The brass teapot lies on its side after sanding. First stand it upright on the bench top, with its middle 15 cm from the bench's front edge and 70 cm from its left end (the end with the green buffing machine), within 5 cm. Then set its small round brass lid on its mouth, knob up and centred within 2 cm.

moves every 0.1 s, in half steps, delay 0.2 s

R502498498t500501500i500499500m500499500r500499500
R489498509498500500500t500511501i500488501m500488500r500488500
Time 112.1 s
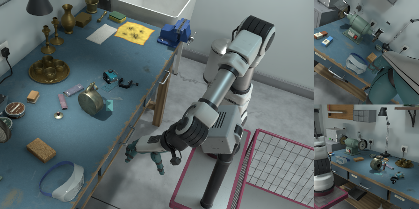C543 R515733423500600500407500536096t515488623i521606624m504606625r487607622e591644489

R467500522492500497500t500512501i500486501
R444502539487502492500t500514501i500487500m500488500r500489500
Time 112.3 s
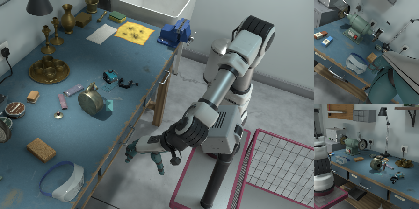C543 R514733424500600499407500536095t515492624i521601625m504602625r487602622e591644489

R426504554483502490500t500513500i500488500m500488500r500488500
R422504566481502491500t500512500i500488500m500488500r500488500
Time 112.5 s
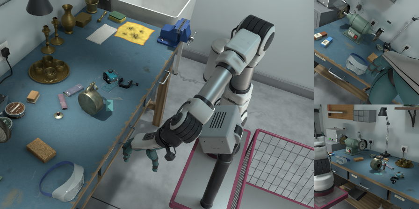C543 R508733428503600495407505537076t515501624i521591625m504594625r488594622e591644490

R423504574481504491500t500511500i500495500m500488500r500488500
R426504578481504491500t500504500i500495500m500495500r500495500
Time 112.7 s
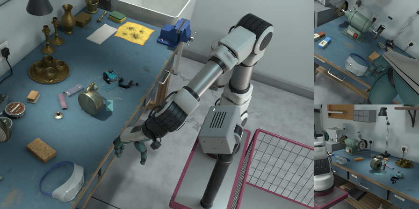C543 R499734434507599488408511537060t515509624i521583625m504585625r488586622e589644491

R432504583481504493500t500503500m500496500r500496500
R435504590480504495500t500502500
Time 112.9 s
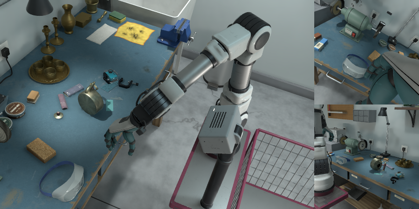C543 R491735443511597480409518537051t515514625i521581625m504580625r488580622e587644492

R440504593482504495500t501514498i500492499m500495499
R447506591483504494500t500505500i500496500m500498500
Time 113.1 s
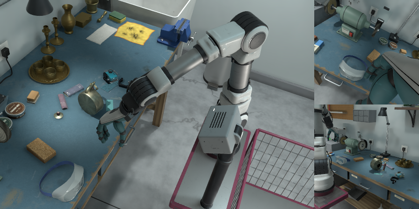C543 R484735452513595473410523537048t515515625i521578625m504578625r488579622e585644494

R452508596483506494500t500497500i500502500m500501500
R455508601484506496500
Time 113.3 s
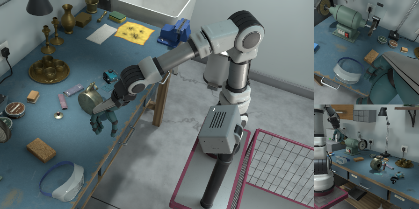C543 R478736462515593466411527537037t516523624i521573625m504576625r488578622e582644495

R459506601484506498500
R463508602484506498500
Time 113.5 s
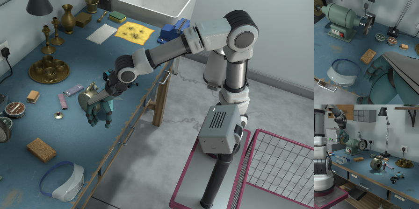C543 R473737473516590460413532537045t515517624i521577625m504577625r488578622e578645496

R468508600484504498500
R471510603484506498500
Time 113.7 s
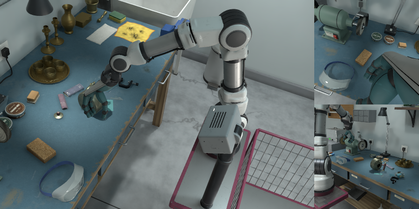C543 R468738484516588454414535537047t515516624i521578625m504578625r488578622e574646498

R475510604486506498500
R477512606486506500500
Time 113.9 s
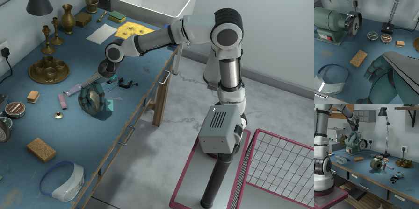C543 R465739495516584449415538536047t515516624i521578625m504578625r488578622e569647501

R481512606486506500500e451520533
R485512605486508502500e451522535
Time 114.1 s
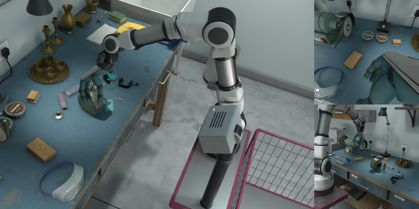C543 R462741507515581444416540536047t515516624i521578625m504578625r488578622e563649505

R485514605486508502500
R489516607486508502500
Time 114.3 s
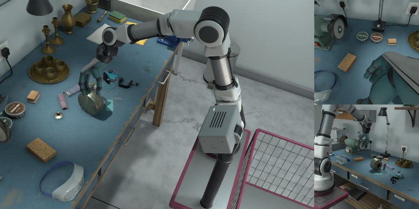C543 R460742518513578439417542536047t515516624i521578625m504578625r488578622e558651508

R491516606485506504500
R493518606485506504500
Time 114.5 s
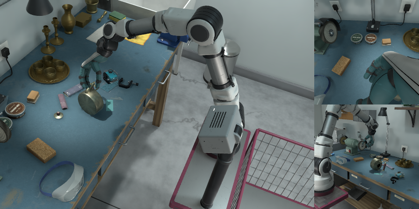C543 R458744530511575434417543536047t515516624i521578625m504578625r488578622e553654514

R495522606485508504500
R497524605485508506500
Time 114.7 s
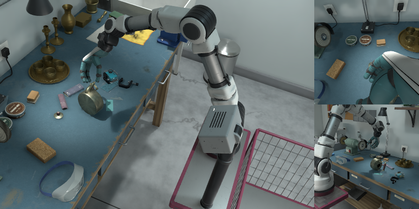C543 R457746542508571430417544535047t515516624i521578625m504578625r488578622e549658521

R500526601487508508500
R500530601486508510500
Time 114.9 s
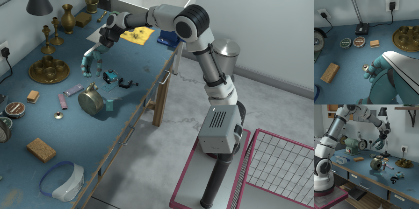C543 R457749554505567426418545535047t515516624i521578625m504578625r488578622e545662529

R502536601484510512500
R505540596484510514500
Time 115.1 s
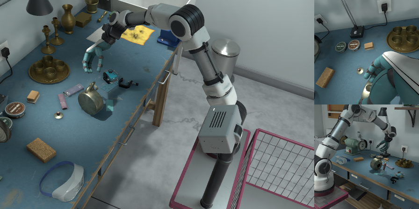C543 R456752565500563422417543535047t515516624i521578625m504578625r488578622e542667537

R505548594481510518500
R504562583481510522500e486572587
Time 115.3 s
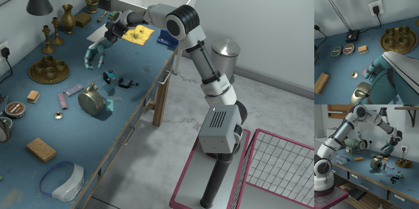C543 R456757576494558419416541535047t515516624i521578625m504578625r488578622e540673546

R504574569480510525500
R502582543480508527500
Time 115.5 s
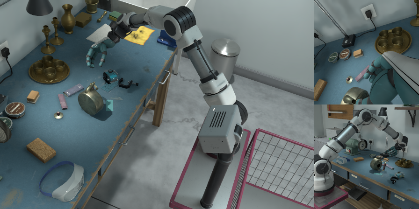C543 R456763586487551415414537535047t515516624i521578625m504578625r488578622e539680556

R498582514482506530500
R495572493486506526500
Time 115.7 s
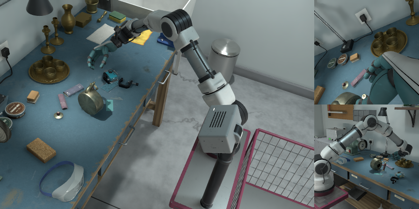C543 R456772591480543412412531535047t515516624i521578625m504578625r488578622e539689565

R494550483491504519500
R496528483494502511500
